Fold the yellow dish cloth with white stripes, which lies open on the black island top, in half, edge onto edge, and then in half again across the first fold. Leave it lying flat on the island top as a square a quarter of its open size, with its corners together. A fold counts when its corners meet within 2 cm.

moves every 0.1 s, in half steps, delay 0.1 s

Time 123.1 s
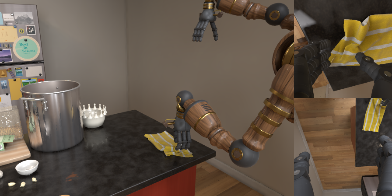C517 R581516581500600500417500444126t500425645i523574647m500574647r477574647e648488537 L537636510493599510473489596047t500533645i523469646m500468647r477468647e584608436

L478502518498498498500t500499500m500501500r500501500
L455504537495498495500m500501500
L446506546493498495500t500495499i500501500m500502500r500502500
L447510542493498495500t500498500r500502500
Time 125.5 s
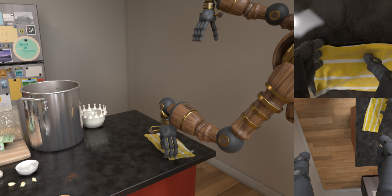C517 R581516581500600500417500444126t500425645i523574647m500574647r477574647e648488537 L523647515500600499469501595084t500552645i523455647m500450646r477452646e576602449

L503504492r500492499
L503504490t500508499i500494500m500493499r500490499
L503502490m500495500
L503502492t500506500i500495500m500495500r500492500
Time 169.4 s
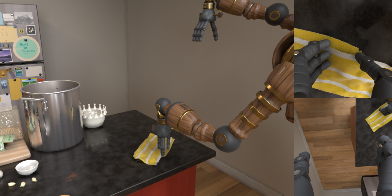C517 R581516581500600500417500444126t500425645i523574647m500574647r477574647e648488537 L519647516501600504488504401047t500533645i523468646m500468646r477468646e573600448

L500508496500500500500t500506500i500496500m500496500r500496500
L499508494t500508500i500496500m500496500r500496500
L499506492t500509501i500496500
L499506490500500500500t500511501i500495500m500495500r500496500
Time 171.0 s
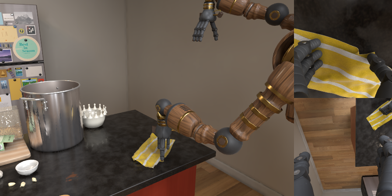C517 R581516581500600500417500444126t500425645i523574647m500574647r477574647e648488537 L518648513500600502487503401087t500557644i523451646m500452646r477452646e572601445

Lt500498500i500496500m500497500r500497500
L500504498500502500500t500498501
L500504496t500500501i500494500m500495500r500495500
L499504494500502500500t500501501i500494500r500495500
L499504492t500502500i500494500m500496500
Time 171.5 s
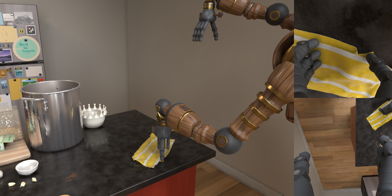C517 R581516581500600500417500444126t500425645i523574647m500574647r477574647e648488537 L518648512500600502486502401089t500555645i523446647m500448646r477448646e572601445

L499504492500502500500t500504500i500494500m500496500r500496500
L499504492t500505500
L499504492500502498500t500508500i500494499m500496500r500496500
L499504492i500496500
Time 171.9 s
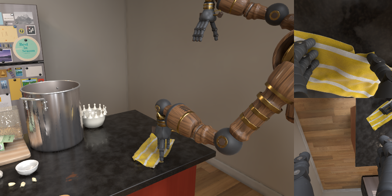C517 R581516581500600500417500444126t500425645i523574647m500574647r477574647e648488537 L518648511500600502485502401096t500558645i523440647m500444646r477443646e572601444

L499504494502502500500t500509499i500494499m500495500r500495500
L499504492502502500500i500499500m500497500
L497504492500502500500t500509498i500499500m500494500r500494500
L497502492t500507499m500497500r500497500
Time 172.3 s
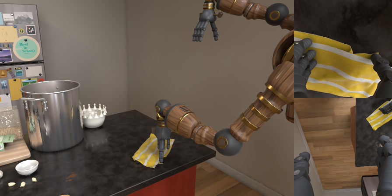C517 R581516581500600500417500444126t500425645i523574647m500574647r477574647e648488537 L518648509500600502484502401109t500566644i523436646m500439646r477438646e572601442

L499502492500502500500t500507499i500497500m500494500r500494500
L499502492t500503500i500498500r500496500
L499502492t500503501i500495501m500492500r500493500
L499502494500502498500t500500502m500495500
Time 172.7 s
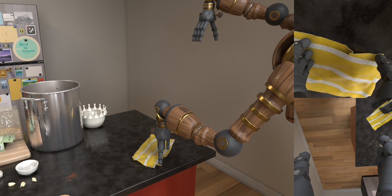C517 R581516581500600500417500444126t500425645i523574647m500574647r477574647e648488537 L517648508500600502483502402123t500573643i523432646m500432646r477432646e571601441

L499502494t500501502i500494501m500492500r500492500
L499502494t500498502i500495500m500495500r500495500
Lt500496502i500499500m500500501r500500501
hold
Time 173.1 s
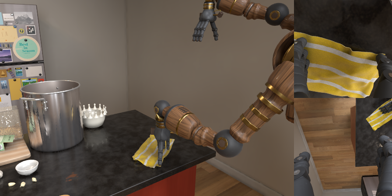C517 R581516581500600500417500444126t500425645i523574647m500574647r477574647e648488537 L517648507500600501482501402126t500574645i523425647m500424646r477424646e571601440

Lt500496502i500502500m500503500r500503500
Lt500496502r500503500
Lm500502500
hold
L500502500t500498501i500501500
L500500500508502499500
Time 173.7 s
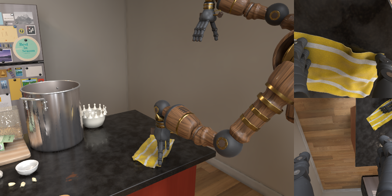C517 R581516581500600500417500444126t500425645i523574647m500574647r477574647e648488537 L517648506500600501482501402126t500573646i523427647m500427647r477427647e571601440

L500496498512502497500t500497500i500504500m500504500r500503500
L500496496t500492502i500504501m500504501r500504501
L498500496506500499500t500486504i500507502m500507502r500507502
L499502494t500497500i500503500m500503500r500504500
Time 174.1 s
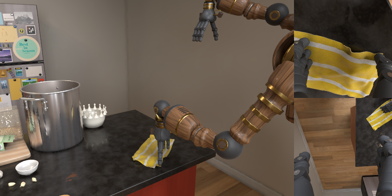C517 R581516581500600500417500444126t500425645i523574647m500574647r477574647e648488537 L517647506501600506481506402120t500570646i523432648m500432648r477431647e570601437

L499502494t500498499i500503499m500503499
L498504496502498498500t500500498r500502499
L499504494t500499498i500503499m500503499r500503499
L499502492504498500500t500497499i500504499m500504499r500503499
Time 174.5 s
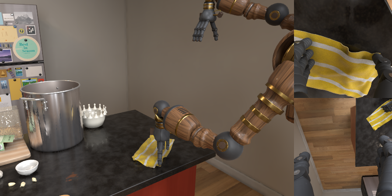C517 R581516581500600500417500444126t500425645i523574647m500574647r477574647e648488537 L516647505502600506482507402114t500567645i523436647m500436647r477436647e569600435

L499502492t500496500i500505500m500505500r500504500
L499502492t500496500i500505500m500505500r500505500
L499502494t500496500
L498504496498500500500
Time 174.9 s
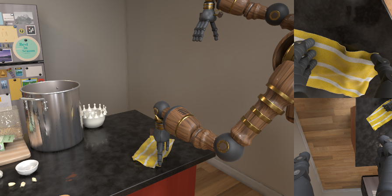C517 R581516581500600500417500444126t500425645i523574647m500574647r477574647e648488537 L516647503501600507483507402103t500563645i523442646m500441646r477441647e569600433

L500506498494500499500t500497500
L500508500492500501500t500497501i500503500m500503500r500502500
L500508502494500501500t500498500i500501500m500501500r500501500
L502506502496500500500t500496500i500503500m500503500r500503500
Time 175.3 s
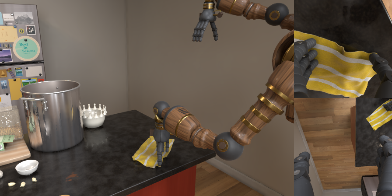C517 R581516581500600500417500444126t500425645i523574647m500574647r477574647e648488537 L516648503500600502483502402100t500561645i523444646m500443646r477443647e570601436

Lt500501500i500497500m500497500r500498500
L498504498t500501500r500497500
L498504496500502500500t500503500i500495500m500494500r500495500
L499504494t500503500m500495500r500495500
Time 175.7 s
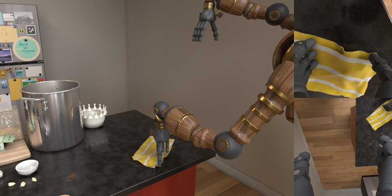C517 R581516581500600500417500444126t500425645i523574647m500574647r477574647e648488537 L516648503500600501482501402102t500561645i523441647m500441646r477441647e570601436

Lt500504500i500497500m500495500r500495500
L498504496t500505500i500497500m500495500r500495500
L499504494500502500500t500506500i500497500m500495500r500495500
L499502494t500506500i500497500m500495500r500496500
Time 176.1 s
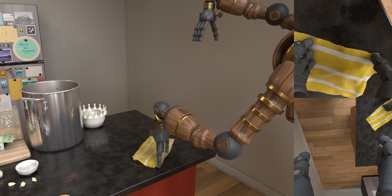C517 R581516581500600500417500444126t500425645i523574647m500574647r477574647e648488537 L515648502500600501481501402113t500566645i523437647m500435647r477434647e570601435

L498502496t500506500i500496500m500495500r500496500
L498502496500502500500t500505499r500498500
L498502496r500501500
L500502496t500502499m500501500
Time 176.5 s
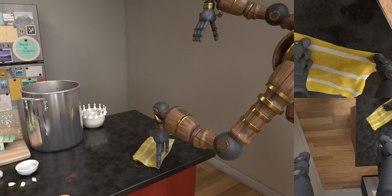C517 R581516581500600500417500444126t500425645i523574647m500574647r477574647e648488537 L515648501500600501480501402123t500570644i523433646m500430646r477431647e569601435

Lr500502500
Lt500501500m500502500r500502500
Lt500499500i500501500m500502500
Lm500502500r500502500
L500500500t500498501m500502500
L500486500m500502500
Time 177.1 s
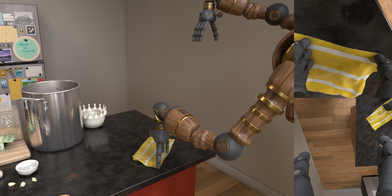C517 R581516581500600500417500444126t500425645i523574647m500574647r477574647e648488537 L515648501500600501480501402121t500571644i523434646m500432646r477434646e569601434

L502472504t500495501i500503500m500505500r500503500
L507468525500494500500t500491502i500505501m500505501r500505501
L514472550498488500500t500485503i500508502m500507502r500508502
L520478567498486500500t500497500i500504500m500504500r500503500
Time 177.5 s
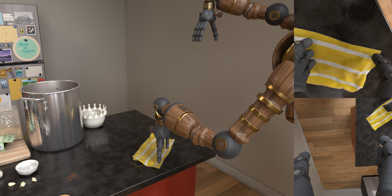C517 R580516580500600500417500444126t500425645i523574647m500574647r477574647e648488537 L517642506500600501485501401107t500563646i523438647m500438647r477439647e570600440

L522482573498484500500t500500499i500503500m500504500r500503500
L521492575500484500500t500502498i500502499m500502499r500502499
L520500573500486500500t500496499i500503500m500503500r500503500
L518508567504486500500t500497499i500503499m500504499r500504499
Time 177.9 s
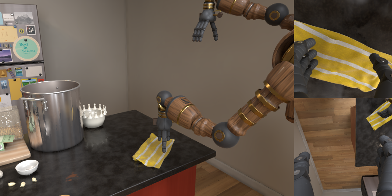C517 R581516581500600500417500444126t500425645i523574647m500574647r477574647e648488537 L521640523501600500496500400101t500561645i523442647m500442647r477443647e574598457

L518510556506486501500t500496500i500504500m500504500r500504500
L510506531504492500500t500497500
L505500511t500497500i500502500
Lt500497500i500502500m500503500r500503500
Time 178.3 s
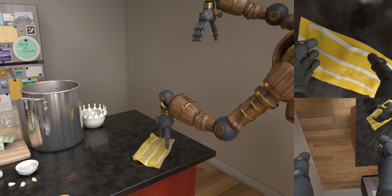C517 R581516581500600500417500444126t500425645i523574647m500574647r477574647e648488537 L524642531500600502503502400093t500557645i523446647m500446647r477446647e576596462

L500500498502500500500t500498500i500501500m500501500r500501500
Lt500496500i500503500m500503500r500503500
L500502500t500499500i500500499m500499500r500499500
L500516500i500499500
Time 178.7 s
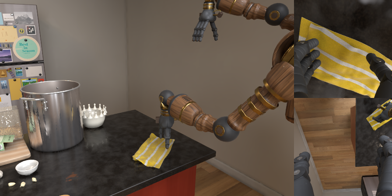C517 R581516581500600500417500444126t500425645i523574647m500574647r477574647e648488537 L524642531500600503503503400089t500554645i523448647m500448647r477448647e576596462

L498528500502500500500
L500524498i500499500
L500514498
L500510498
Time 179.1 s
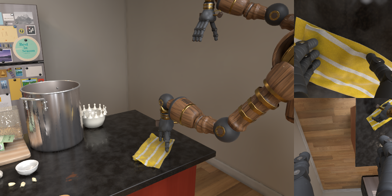C517 R581516581500600500417500444126t500425645i523574647m500574647r477574647e648488537 L523647531500600504503504400090t500555645i523446646m500447647r477447647e576597461

L500508500
hold
Lt500502500i500499500m500498500r500498500
L502506500
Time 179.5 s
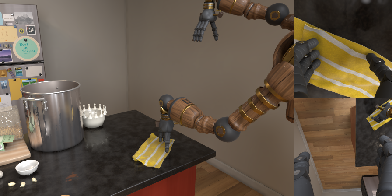C517 R581516581500600500417500444126t500425645i523574647m500574647r477574647e648488537 L523647531500600503503503400091t500555645i523446646m500446647r477447647e576597462

L502506502502502500500t500504500i500497500m500497500r500497500
L502506502502504500500t500504500
L504506502502504500500t500505500i500496500m500497500r500497500
L504506502500504500500t500505500r500497500
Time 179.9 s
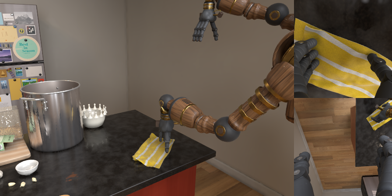C517 R581516581500600500417500444126t500425645i523574647m500574647r477574647e648488537 L524647532499600503501503400097t500558645i523443646m500444647r477444647e577597462

L502506502500504498500t500506500i500497500m500497500r500497500
L502504502502504498500t500506500m500497500r500497500
L502504502502504500500t500506500i500497500m500497500r500497500
L504504502t500505500m500497500r500497500
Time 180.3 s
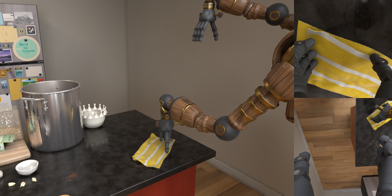C517 R581516581500600500417500444126t500425645i523574647m500574647r477574647e648488537 L524647532500600503498503400106t500564645i523441647m500440647r477440647e577596463

L504504502502502500500i500498500
hold
Lt500500499
Lt500499500
Lt500498500
Lt500497501
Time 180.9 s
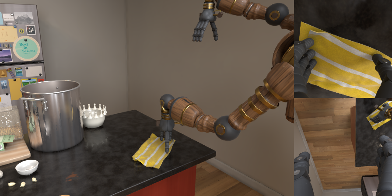C517 R581516581500600500417500444126t500425645i523574647m500574647r477574647e648488537 L524647533500600503497503400111t500567644i523439647m500439647r477439647e577596464

L500494500
L500486498t500494501i500502500m500502500r500502500
L498488496502496500500t500490502i500504500m500503500r500503500
L499496490500492500500t500485502i500507501m500506501r500506501
L501498488500490500500t500498500i500502500m500502500r500502500
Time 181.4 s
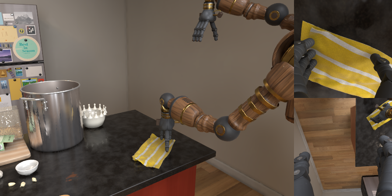C517 R581516581500600500417500444126t500425645i523574647m500574647r477574647e648488537 L524646532500600503499503400102t500560645i523441647m500441647r477441647e577597463

L501498490500490500500t500501500i500502500
L501500490500490498500t500495500i500505500m500504500r500504500
L501500490500492498500t500501500i500500499m500499500r500499500
L499504494500494500500t500492500i500505500m500504500r500504500
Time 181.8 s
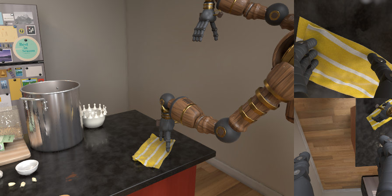C517 R581516581500600500417500444126t500425645i523574647m500574647r477574647e648488537 L524646530500600503507503400094t500556646i523446647m500444647r477444647e577598460

L498508498t500502499i500499500m500501499r500501499
L500510498t500496500i500502501m500502500r500502500
L502510498t500503499i500498500m500499500r500499500
Lt500503499i500498500m500499500r500499500
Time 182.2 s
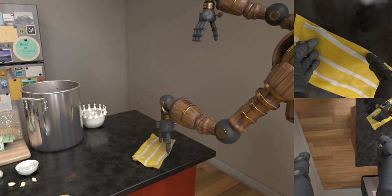C517 R581516581500600500417500444126t500425645i523574647m500574647r477574647e648488537 L524647529500600503509503400090t500554646i523447647m500445647r477446647e577598460

L502508500500502500500t500506499i500496499m500498499r500498499
Lt500506500i500497500m500498500r500498500
L502506502500504500500t500507500i500497500m500497500r500497500
L502506502t500506500
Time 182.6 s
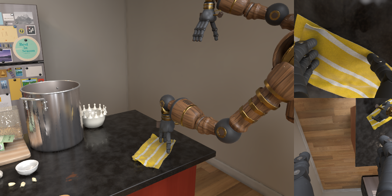C517 R581516581500600500417500444126t500425645i523574647m500574647r477574647e648488537 L524647530500600502507502400097t500558645i523443647m500443647r477443647e577598461

L502504502502504500500t500506499i500497500m500497500r500497500
L504504502502504500500t500505499
L504504502502504498500t500506500i500496500m500497500r500497500
L504504502502504498500t500504500
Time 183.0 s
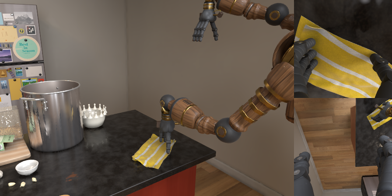C517 R581516581500600500417500444126t500425645i523574647m500574647r477574647e648488537 L525648530500600502504502400105t500564644i523441647m500441647r477441647e577598462

L504504502500504500500t500504500i500497500m500497500r500497500
L504504504500504500500
L502504504502504500500
L502504502i500499500r500498500
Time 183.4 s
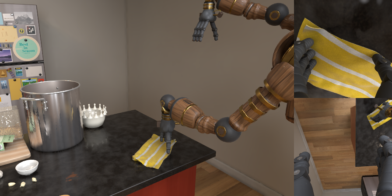C517 R581516581500600500417500444126t500425645i523574647m500574647r477574647e648488537 L525648531500600502502502400112t500568644i523438647m500438647r477438647e578597463

Lt500499501i500499500
Lt500498501
Lt500497501
L500500500t500496501i500499500
L500486500t500495501
L498472496502502500500t500493501i500503500m500503500r500503500
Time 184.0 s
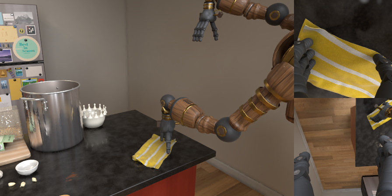C517 R581516581500600500417500444126t500425645i523574647m500574647r477574647e648488537 L525647531500600502501502400112t500567645i523437647m500438647r477436647e578597463

L489470471504506498500i500504500r500504500
L480476445506512497500t500496500i500504500m500504500r500504500
L474480428506514499500t500497500i500504500m500504500r500504500
L471482422506514499500t500494500i500504500m500504500r500504500
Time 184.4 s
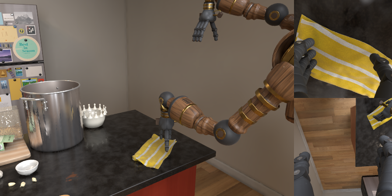C517 R581516581500600500417500444126t500425645i523574647m500574647r477574647e648488537 L522641524501600506495506400102t500561645i523440647m500441647r477440647e573599452

L469488420502516498500t500492500i500504500m500504500r500504500
L469492420500516500500t500491500i500508500m500508500r500508500
L469496422502514500500t500492500i500510500m500504500r500510500
L471500424506514501500t500493500i500507500m500507500r500507500
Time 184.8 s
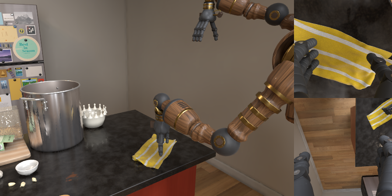C517 R580516581500600500417500444126t500425645i523574647m500574647r477574647e648488537 L515639506501600508483508402088t500554645i523447647m500448647r477447647e566598433

L472504426510514497500t500494500i500505500r500504500
L475506435515514496500t500494500i500505500m500505500r500505500
L484502462512508497500m500505500
L495500487504502498500t500500499i500503500m500505500r500504500
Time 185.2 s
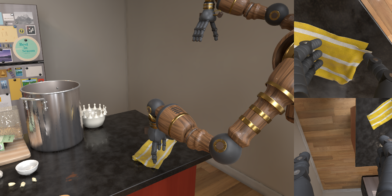C517 R581516581500600500417500444126t500425645i523574647m500574647r477574647e648488537 L509640491504599516473516405076t500547645i523455647m500453647r477454647e560593415

Lt500499500i500502500
Lt500498500
Lt500497500i500503500m500502500r500503500
Lt500498500i500501500m500501500r500501500
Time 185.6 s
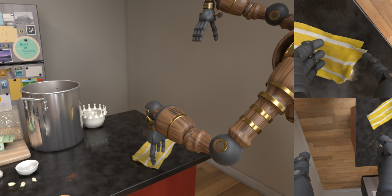C517 R581516581500600500417500444126t500425645i523574647m500574647r477574647e648488537 L509640491505599516473517405071t500546645i523457647m500457647r477457647e560593415

Lm500499500
Li500499500m500499500r500499500
L500498498
hold
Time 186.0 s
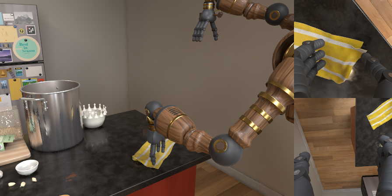C517 R580516581500600500417500444126t500425645i523574647m500574647r477574647e648488537 L509640491505599516473517405070t500545645i523458647m500457647r477458647e560593415

L500500500
hold
L498508500
L496522502
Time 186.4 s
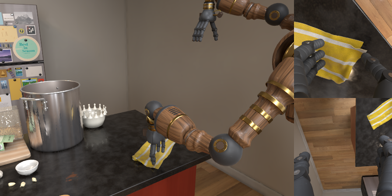C517 R581516581500600500417500444126t500425645i523574647m500574647r477574647e648488537 L509640491505599516473517405070t500545645i523457647m500457647r477457647e560593415

L496528502
L498520502
L500512500
L500510500
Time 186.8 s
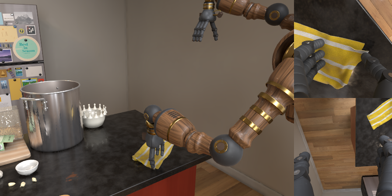C517 R581516581500600500417500444126t500425645i523574647m500574647r477574647e648488537 L508645491505599516473517405070t500545645i523457647m500457647r477457647e561594417

L502508498
L506506497
L508506497t500501500
L509506495
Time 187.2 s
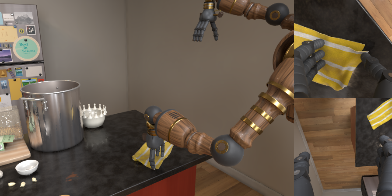C517 R581516581500600500417500444126t500425645i523574647m500574647r477574647e648488537 L509646491504599516473516405069t500544645i523457647m500457647r477457647e562595416

L511506495
L513506495
L513506495t500502500
L511506495
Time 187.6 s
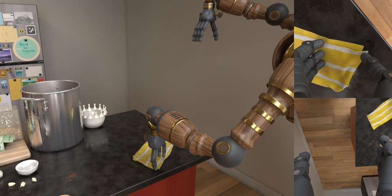C517 R581516581500600500417500444126t500425645i523574647m500574647r477574647e648488537 L511646490504599516473516405069t500544645i523457647m500457647r477457647e563595414

L508506497
Lt500502501
Lt500502501
hold
hold
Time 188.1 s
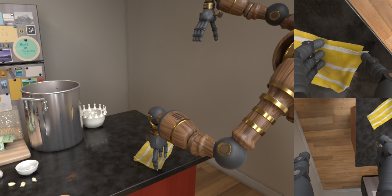C517 R581516581500600500417500444126t500425645i523574647m500574647r477574647e648488537 L512646490504599516473516405069t500544645i523457647m500457647r477457647e563595414

L502492498
L502480500t500506500i500497500m500497500r500497500
L502482504500496500500t500504500
L503492508498492500500t500504500i500495500m500496500r500495500
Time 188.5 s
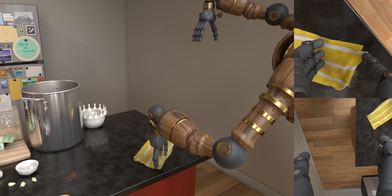C517 R580516581500600500417500444126t500425645i523574647m500574647r477574647e648488537 L512643490504599516474516405075t500548645i523455647m500455647r477455647e562595413

L505498511496490500500t500503500i500495500m500496500r500495500
L505500513494490501500t500503500m500496500
L505502513494492501500t500505500i500495500m500495500r500495500
L505502511494492501500t500504500
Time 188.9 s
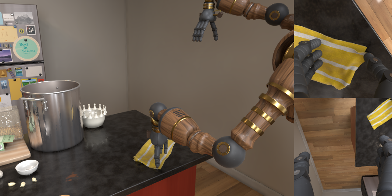C517 R581516581500600500417500444126t500425645i523574647m500574647r477574647e648488537 L513643493503599512481512403083t500551645i523450647m500451647r477450647e564597418

L505502511494490501500t500506500i500494500m500494500r500494500
L505500511496490502500t500503500i500497500m500497500r500497500
L505500511496490502500t500506500i500494500m500494500r500494500
L503500510494492501500t500503500i500497500m500497500r500497500
